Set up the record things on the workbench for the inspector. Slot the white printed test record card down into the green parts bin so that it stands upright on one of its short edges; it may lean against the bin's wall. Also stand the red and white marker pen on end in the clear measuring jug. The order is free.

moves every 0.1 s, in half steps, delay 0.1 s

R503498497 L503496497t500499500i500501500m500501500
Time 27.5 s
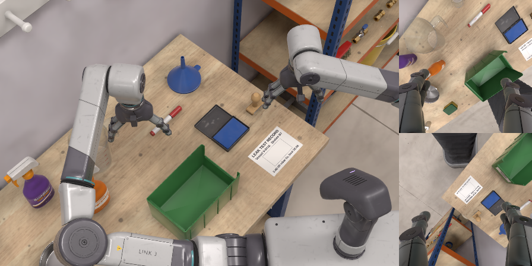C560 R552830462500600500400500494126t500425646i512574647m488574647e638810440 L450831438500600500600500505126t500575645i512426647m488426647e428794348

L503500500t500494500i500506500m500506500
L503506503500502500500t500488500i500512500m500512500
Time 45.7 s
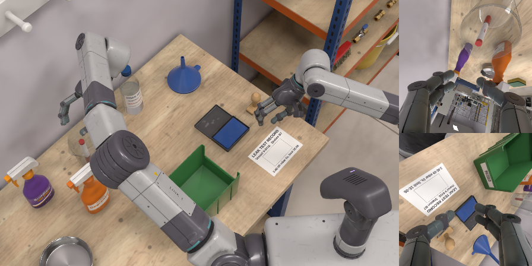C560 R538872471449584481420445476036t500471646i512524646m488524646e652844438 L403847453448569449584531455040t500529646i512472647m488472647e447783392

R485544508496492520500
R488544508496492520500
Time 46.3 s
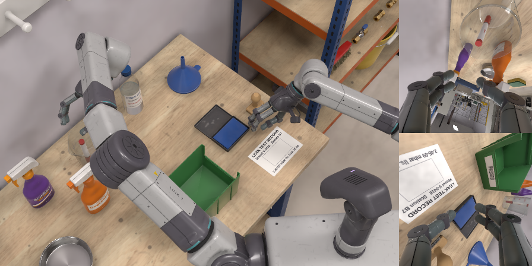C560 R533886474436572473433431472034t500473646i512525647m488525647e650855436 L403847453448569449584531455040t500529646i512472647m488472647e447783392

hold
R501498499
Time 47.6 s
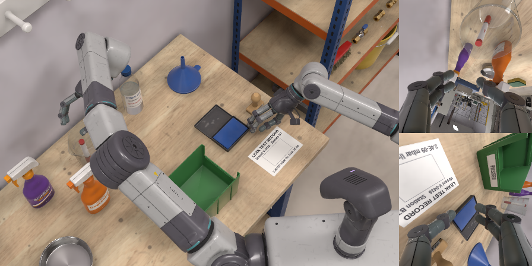C560 R533889474435571472435429472034t500473646i512525647m488525647e650856435 L403847453448569449584531455040t500529646i512472647m488472647e447783392

R503546497
R506540495
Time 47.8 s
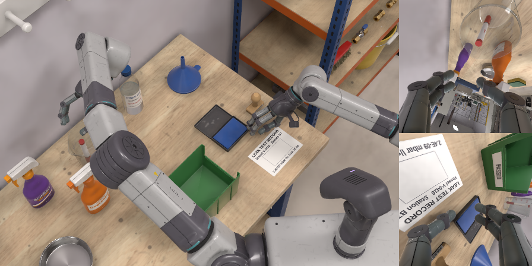C560 R533894474435571472435429472034t500473646i512525647m488525647e650859434 L403847453448569449584531455040t500529646i512472647m488472647e447783392

R512526489
R522514480
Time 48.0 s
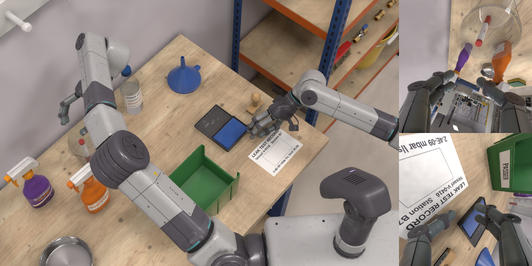C560 R534898474435571472435429472034t500473646i512525647m488525647e651860433 L403847453448569449584531455040t500529646i512472647m488472647e447783392

R531504472
R537500467
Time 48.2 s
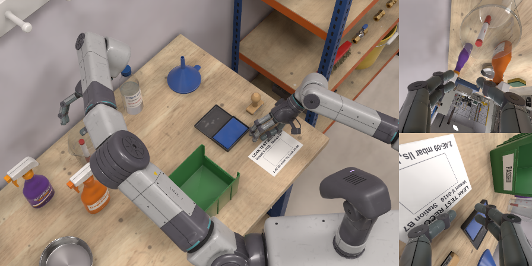C560 R537899471435571472435429472033t500475645i512525647m488525647e655861432 L403847453448569449584531455040t500529646i512472647m488472647e447783392

R540500464e543500486
R540498464
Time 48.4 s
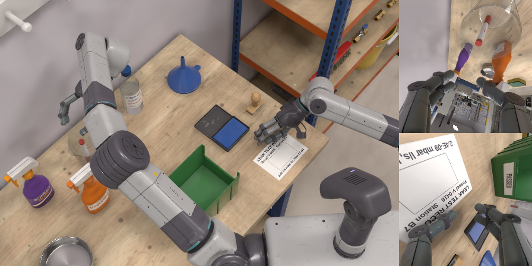C560 R541899467435571473435429472032t500475645i512525647m488525647e660862430 L403847453448568449584531455040t500529646i512472647m488472647e447783392

R540498464
R538500464t500498500
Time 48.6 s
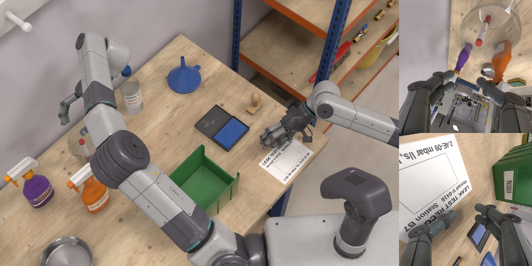C560 R545899464435571473435429472033t500475645i512525647m488525647e665862428 L403847453448568449584531455040t500529646i512472647m488472647e447783392

R536498465t500497500
R531496472
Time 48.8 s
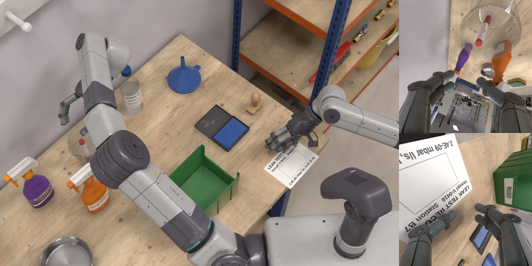C560 R548899460435571473435429472032t500475645i512525647m488525647e669862426 L403847453448568449584531455040t500529646i512472647m488472647e447783392

R522492480
R512484489t500497501
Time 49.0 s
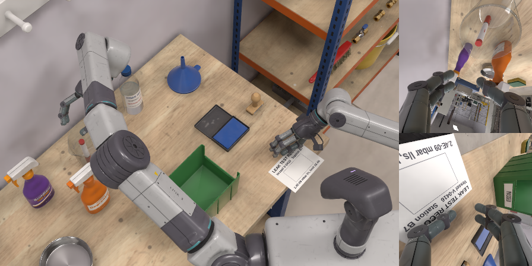C560 R551898458435571473435429472034t500474645i512525647m488525647e672862425 L403847453448568449584531455040t500529646i512472647m488472647e447783392

R504476496t500499501
R501472499t500501500
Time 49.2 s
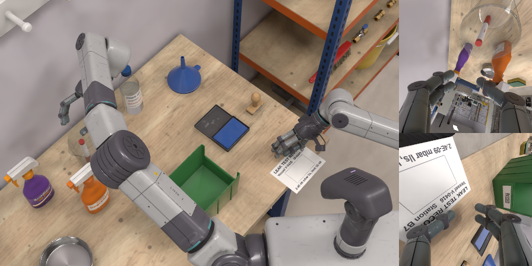C560 R551896458435571472435429472036t500472646i512525647m488525647e673861425 L403847453448568449584531455040t500529646i512472647m488472647e447783392

R499476499
hold
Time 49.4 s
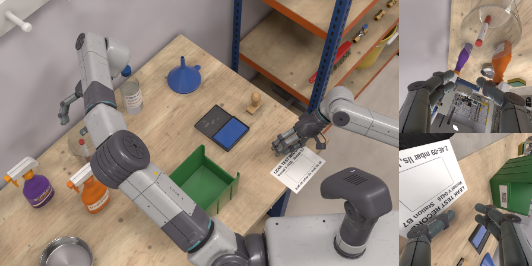C560 R551894458435571472435429472035t500473646i512525647m488525647e672860425 L403847453448569449584531455040t500529646i512472647m488472647e447783392

R501494499
hold
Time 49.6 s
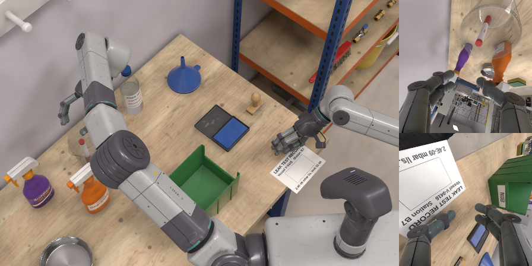C560 R551893458435571472435429472034t500473645i512525647m488525647e672860425 L403847453448568449584531455040t500529646i512472647m488472647e447783392

hold
R517496498498500504500t500501500i500499500m500499500
R535496501497500508500t500506499i500495499m500495499
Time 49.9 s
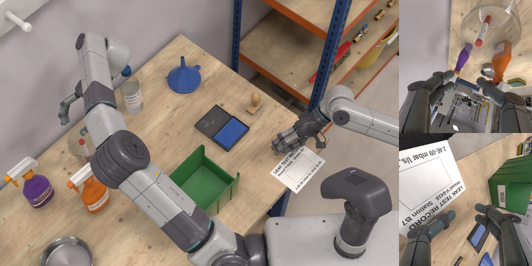C560 R552893458434570472436429472034t500474645i512525647m488525647e673860425 L403847453448569449584531455040t500529646i512472647m488472647e447783392

R562498501493500517500t500501500i500498500m500498500
R584500501490500522500t500506499i500495499m500495499e564508454
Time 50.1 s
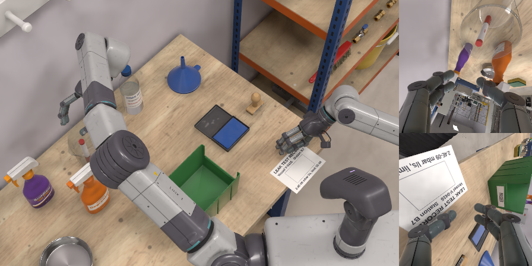C560 R558893458431566471440425474029t500477645i512522646m488522646e678862421 L403847453448569449584531455040t500529646i512472647m488472647e447783392

R598498501489500526500t500499500i500501500m500501500e570506446
R606498502488500529500e566506441
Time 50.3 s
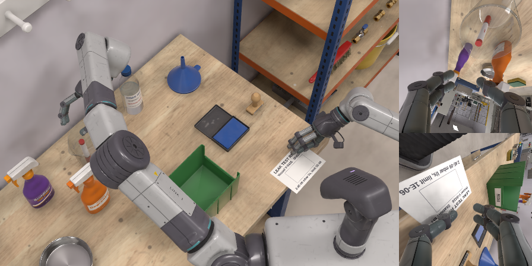C560 R568893458425558468447419477026t500478645i512521646m488521646e686862415 L403847453448569449584531455040t500529646i512472647m488472647e447783392

R606502502487500530500t500498501e554508441
R600506502486500529500e541508447
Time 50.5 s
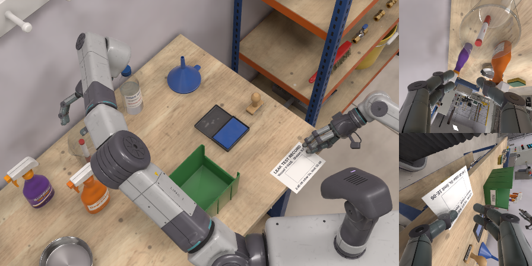C560 R579893459419548466456412481029t500476645i512523646m488523646e693862409 L403847453448568449584531455040t500529646i512472647m488472647e447783392

R586520504487500528500e525514459
R565532504490500525500e509520474
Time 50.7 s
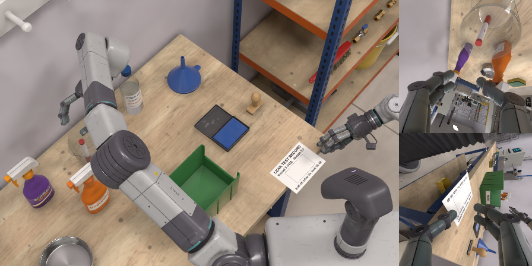C560 R588895459415538465465408485030t500476646i512523646m488523646e696863403 L403847453448569449584531455040t500529646i512472647m488472647e447783392

R540534502492500518500
R521530500495498512500
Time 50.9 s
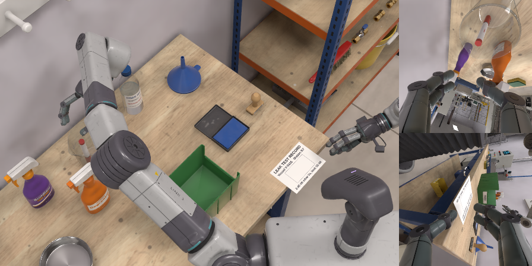C560 R593899460412531464472405488030t500476646i512523646m488523646e697865401 L403847453448568449584531455040t500529646i512472647m488472647e447783392

R507516499
R501504499499500501500
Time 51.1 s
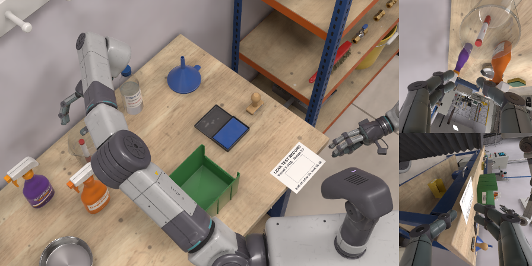C560 R594901460411528463475404489030t500476646i512523646m488523646e696867401 L403847453447568449584531455040t500529646i512472647m488472647e447783392

hold
hold
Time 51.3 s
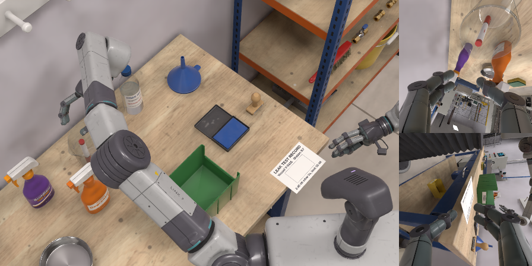C560 R593901460411528463475404489030t500476646i512523646m488523646e696867401 L403847453448568449584531455040t500529646i512472647m488472647e447783392

hold
R501498499
R500502497500500503500
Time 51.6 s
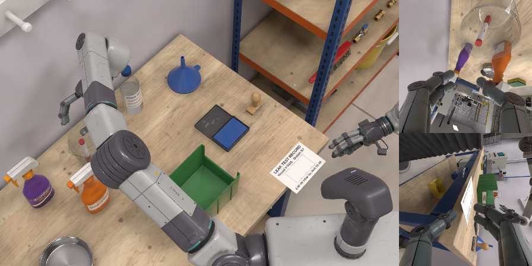C560 R593901460411528463474404489030t500476646i512523646m488523646e696867401 L403847453448568449584531455040t500529646i512472647m488472647e447783392

R496508496498500507500
R489514494494500511500t500506500i500496500m500496500
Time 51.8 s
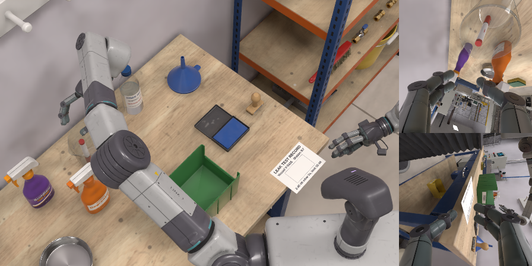C560 R593902459411525463477403490030t500476646i512523646m488523646e695868401 L403847453448568449584531455040t500529646i512472647m488472647e447783392

R481518490492500515500
R475518487495500515500i500496500m500496500
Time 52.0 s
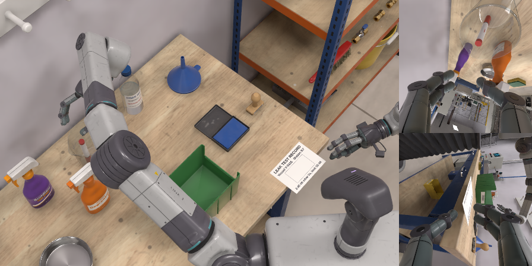C560 R591904459410520462482402493024t500480646i512521646m488521646e693871401 L403847453448568449584531455040t500529646i512472647m488472647e447783392

R471512486497500511500t500504500i500496500m500496500
R468504485498500507500t500502499i500499500m500499500
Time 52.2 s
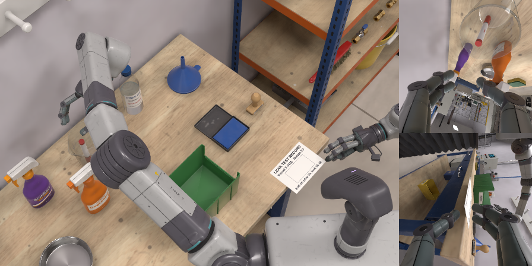C560 R588906458409515462486401494020t500482646i512519646m488519646e691874401 L403847453448568449584531455040t500529646i512472647m488472647e447783392

R470500484t500508497i500495499m500495499
R475498487t500501500i500501500m500501500
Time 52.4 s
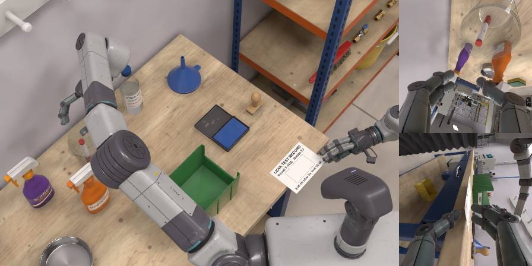C560 R584906456409514462488401494016t500484645i512518646m488518646e690875401 L403847453448568449584531455040t500529646i512472647m488472647e447783392

R484498491t500505499i500496499m500496499
R492498494t500497502i500499501m500499501
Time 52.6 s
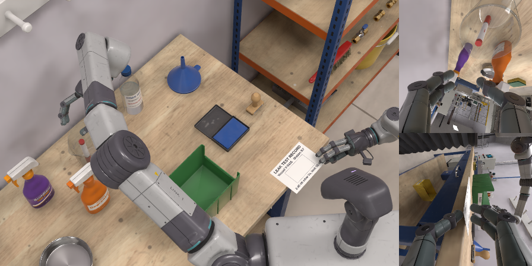C560 R582906455409514462487401494014t500486645i512517646m488517646e690875401 L403847453448569449584531455040t500529646i512472647m488472647e447783392

Rt500501500i500498500m500498500
Rt500496501i500500501m500500501
